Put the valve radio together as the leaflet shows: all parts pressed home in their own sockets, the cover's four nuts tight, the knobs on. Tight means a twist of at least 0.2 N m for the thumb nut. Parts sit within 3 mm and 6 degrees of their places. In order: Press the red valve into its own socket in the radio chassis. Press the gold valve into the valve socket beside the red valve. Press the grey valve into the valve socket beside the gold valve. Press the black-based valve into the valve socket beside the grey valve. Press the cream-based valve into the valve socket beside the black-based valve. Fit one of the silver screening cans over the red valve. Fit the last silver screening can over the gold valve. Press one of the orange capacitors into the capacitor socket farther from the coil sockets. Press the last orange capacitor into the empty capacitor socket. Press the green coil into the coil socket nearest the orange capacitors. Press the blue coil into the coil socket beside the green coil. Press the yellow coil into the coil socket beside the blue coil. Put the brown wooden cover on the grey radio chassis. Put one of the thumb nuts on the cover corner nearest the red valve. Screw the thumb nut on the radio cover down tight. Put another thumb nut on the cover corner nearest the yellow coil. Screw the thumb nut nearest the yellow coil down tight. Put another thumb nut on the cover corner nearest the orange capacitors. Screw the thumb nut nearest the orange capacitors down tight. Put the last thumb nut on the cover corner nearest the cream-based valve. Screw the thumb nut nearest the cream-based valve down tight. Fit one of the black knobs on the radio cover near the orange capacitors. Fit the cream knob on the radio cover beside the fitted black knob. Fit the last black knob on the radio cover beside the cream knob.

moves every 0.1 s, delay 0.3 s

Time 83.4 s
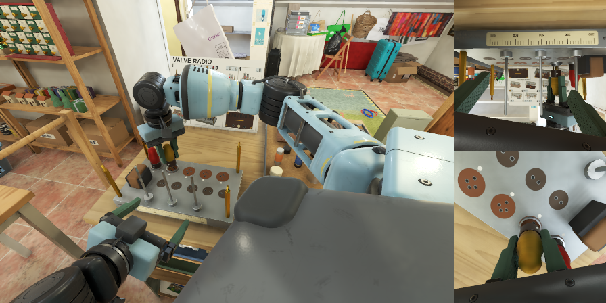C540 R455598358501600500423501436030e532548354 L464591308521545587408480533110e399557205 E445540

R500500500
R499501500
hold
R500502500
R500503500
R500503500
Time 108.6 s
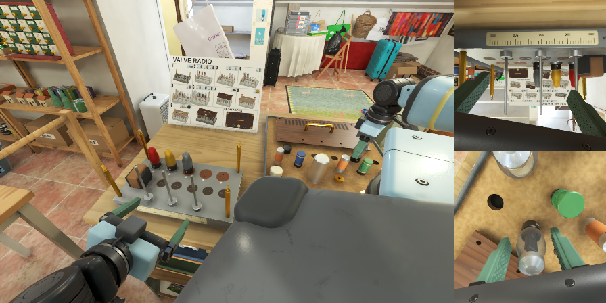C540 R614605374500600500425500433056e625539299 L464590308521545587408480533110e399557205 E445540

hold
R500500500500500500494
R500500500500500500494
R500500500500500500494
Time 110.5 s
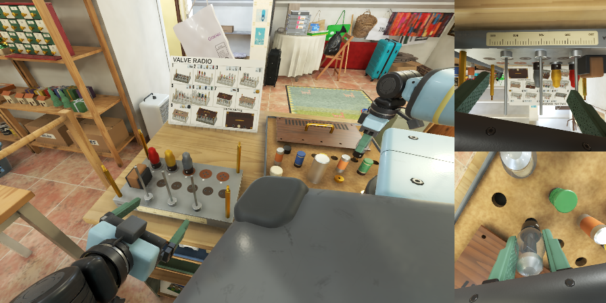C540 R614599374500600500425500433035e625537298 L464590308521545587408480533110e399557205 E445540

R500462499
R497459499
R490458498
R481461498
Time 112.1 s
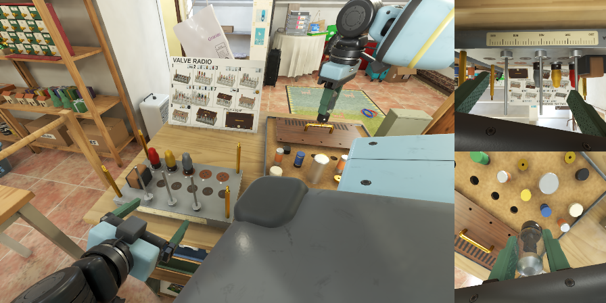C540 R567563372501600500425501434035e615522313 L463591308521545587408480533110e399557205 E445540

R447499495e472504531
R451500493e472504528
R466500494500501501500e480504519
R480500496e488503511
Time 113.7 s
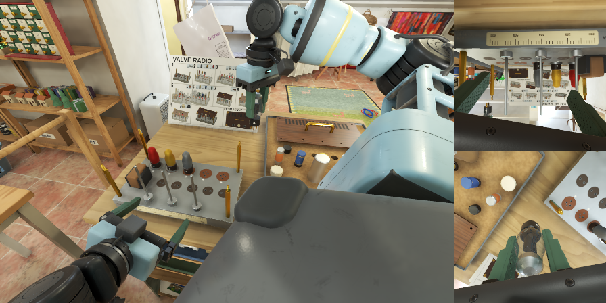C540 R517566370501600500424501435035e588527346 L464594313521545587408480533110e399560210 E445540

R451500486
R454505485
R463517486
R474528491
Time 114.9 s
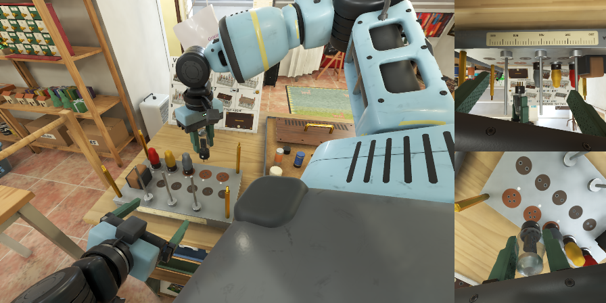C540 R483584354500600501423501436035e555504345 L463591308521545587408480533110e399557205 E445540

R500511500
R500508499
hold
hold
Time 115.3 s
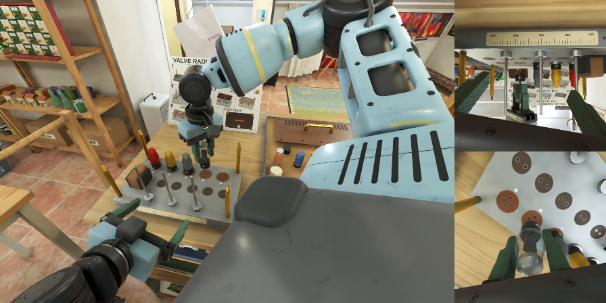C540 R483593354500600501423501436035e553506346 L463591308521545587408480533110e399557205 E445540

hold
hold
hold
hold
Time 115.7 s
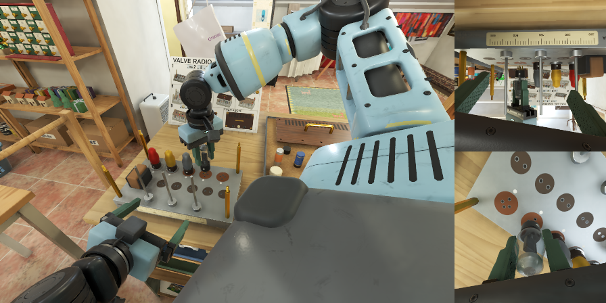C540 R483595354500600501423501436035e552507347 L463591308521545587408480533110e399557205 E445540

R500501499
R500502499
R499503498
R499502498499500500500
R499501499
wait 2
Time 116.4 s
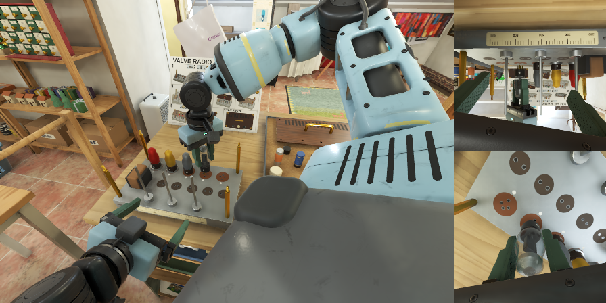C540 R483596353500600500423501436035e552507347 L463591308521545587408480533110e399557205 E445540

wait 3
R500501500
hold
R500502500
R500503500
R500503500
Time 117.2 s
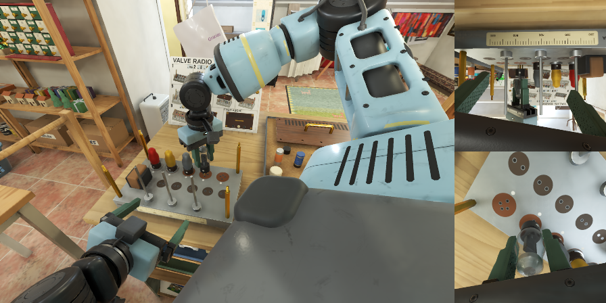C540 R482596353500600500423500436035e551507347 L463591308521545587408480533110e399557205 E445540

R499503500
R499503500
R500503500
R500504499
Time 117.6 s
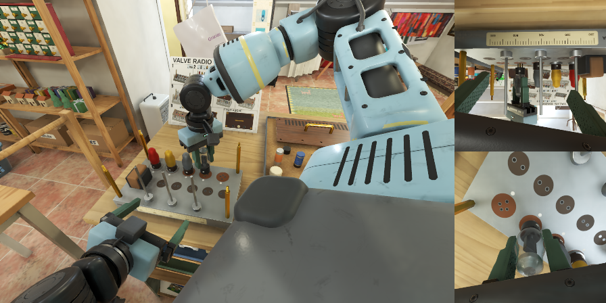C540 R483597353500600500423500436035e551508347 L463591308521545587408480533110e399557205 E445540

R500504499
R500503499
hold
hold
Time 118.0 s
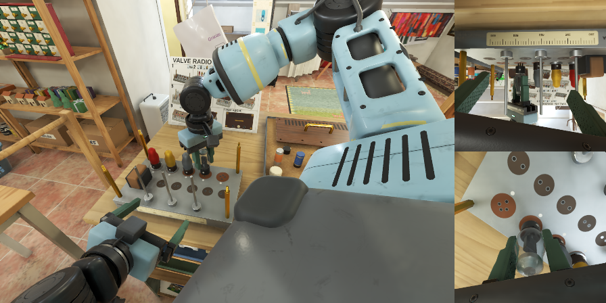C540 R482598353501600500423501436035e550508347 L463591308521545587408480533110e399557205 E445540

hold
hold
R500503500
R500505500
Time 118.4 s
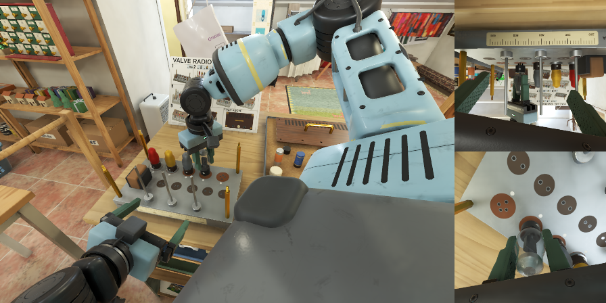C540 R482599353501600500423501436035e550508347 L463591308521545587408480533110e399557205 E445540

R500506499
R500506499
hold
R500506500
R500507500
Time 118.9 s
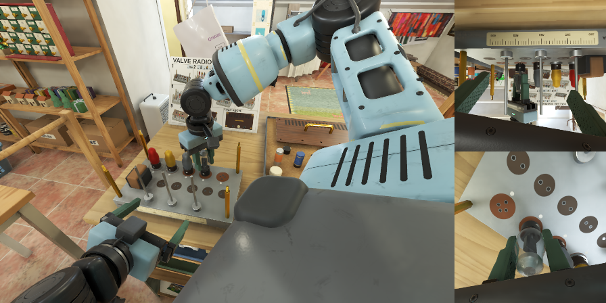C540 R482600353500600500423501436035e550508348 L463591308521545587408480533110e399557205 E445540

hold
R500506499
R500506499
R500506499
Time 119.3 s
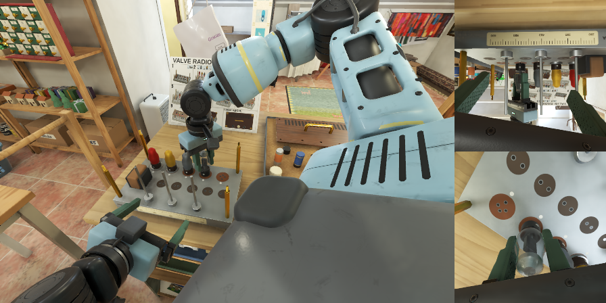C540 R482600353501600500423501436035e549509348 L463591308521545587408480533110e399557205 E445540

R500506500
R500507500
hold
hold
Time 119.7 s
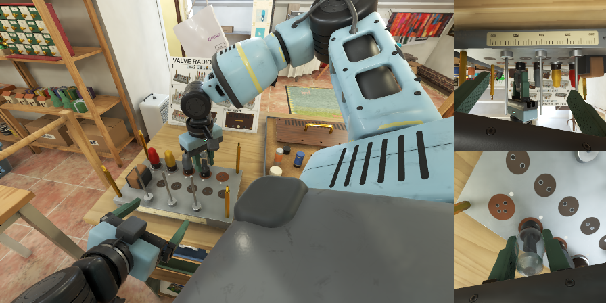C540 R482601353501600501423501436035e549509348 L463591308521545587408480533110e399557205 E445540

R500502500500500500500
R500503500499500500514
R500503500499500501500
hold
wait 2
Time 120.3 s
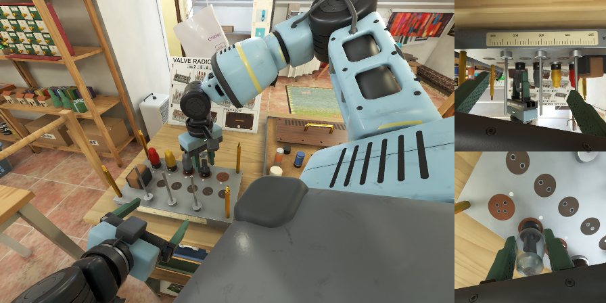C540 R482601353501600500423501436046e549508348 L463591308521545587408480533110e399557205 E445540

hold
R500489500
R501477500
R501468500
R501465500
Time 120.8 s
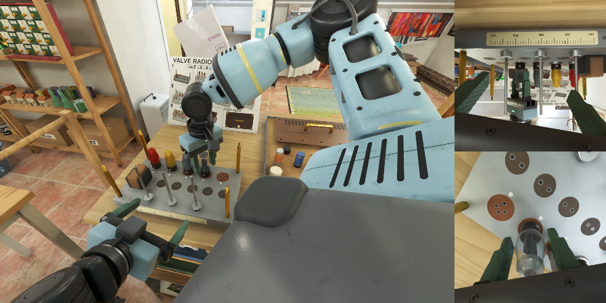C540 R482602353500600500423500436049e550509348 L463591308521545587408480533110e399557205 E445540

R500460501
R501457501
R508456501
R516459502500501499500
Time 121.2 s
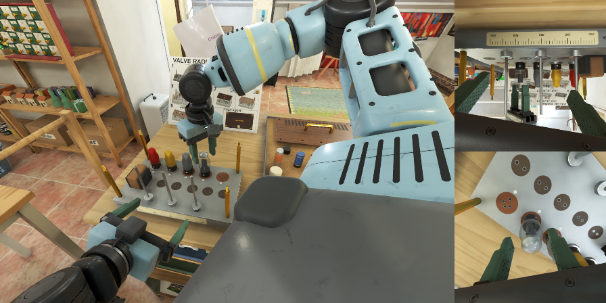C540 R483589353500600500423500436049e554505346 L463591308521545587408480533110e399557205 E445540

R528471506500505499500
R537485509500509500500
R543495511500514500500
R544499511500517499507
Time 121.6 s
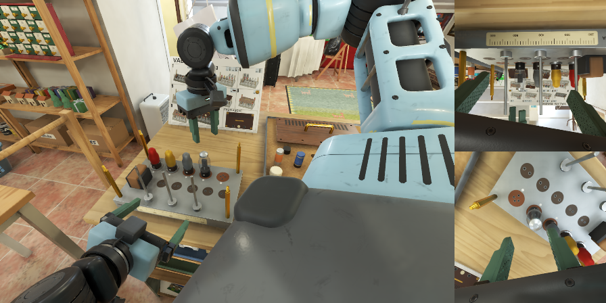C540 R486571354500600500423500436049e561501342 L463591308521545587408480533110e399557205 E445540

R543500510500518499500
R542501508500518499500e536545499
R534501506500515499500
R526502505500512499500e518527497
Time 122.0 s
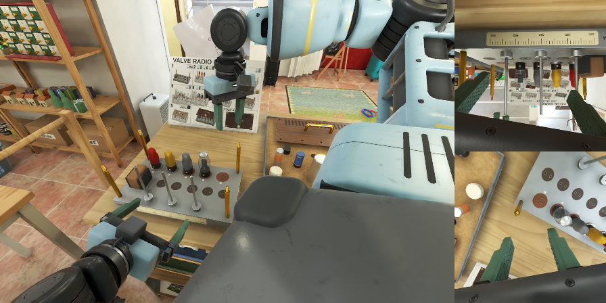C540 R503566358500600500412500452054e579509341 L463591308521545587408480533110e399557205 E445540

R522501505500510499500e516501490
R524500504500510499500e518481481
R534498505500513499500
R543499506500517499500
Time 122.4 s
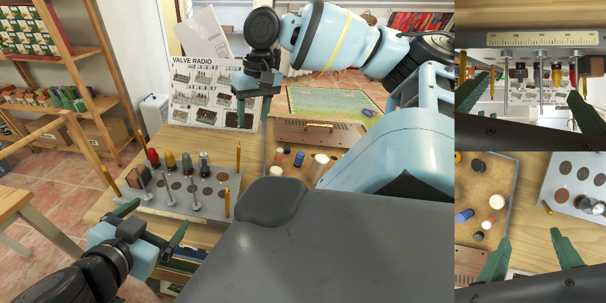C540 R518566361500600500404500472056e591525340 L463591308521545587408480533110e399557204 E445540

R544499507500518500500
R542500506500518500500
R542500504501518500500e520490470
R543500501500519499500
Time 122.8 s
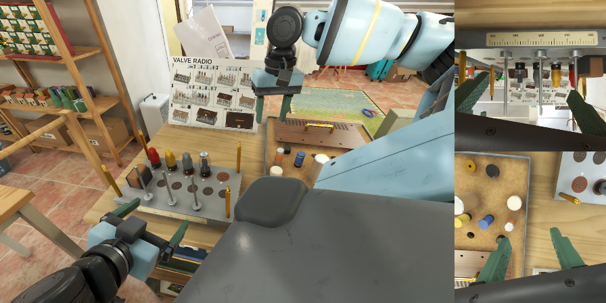C540 R532566363500600500400500491056e601516329 L464591308521545587408480533110e399557205 E445540

R544500499500518499500
R544500498500518500500
R543500497500518500500
R542500496500518499500
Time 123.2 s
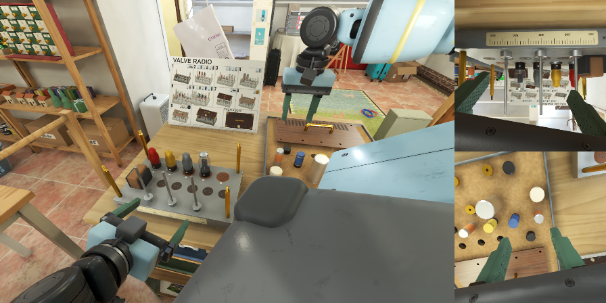C540 R550566365500600500402500519056e609511315 L464591308521545587408480533110e399557205 E445540

R542501495500518499500
R544502494500518500500e511502473
R544502493500518500500e516516476
R544502493500518499500e517523479
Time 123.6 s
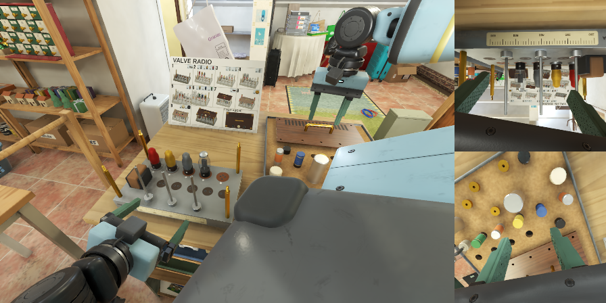C540 R569566363500600500410500544056e615507302 L463591308521545587408480533110e399557205 E445540

R542502493500518499500e515524481
R541502493500519500500
R542502494500518500500
R543503496500517499500e503502485
